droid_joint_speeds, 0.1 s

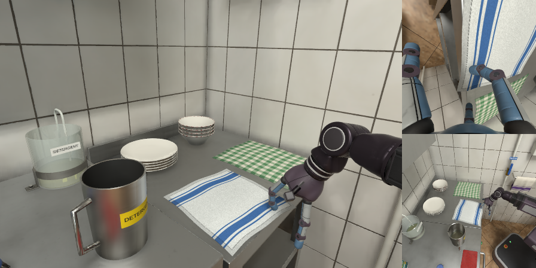R joints -19 16 16 12 -66 3, 573 234 861, 32 31 -89, 90 18 39, 123, tips 0 -97 140, 8 4 145, -88 51 136. Torso joints 601. Camera 60 466 1254, 94 -5 -35, -4 -100 2

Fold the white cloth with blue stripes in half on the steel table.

[0.00, 0.000, 0.000, 0.00, 0.00, 0.00, 0.14, 0.000, 0.000, 0.000, 0.000, 0.000, 0.000, 0.000, 0.000, 0.000, 0.000]
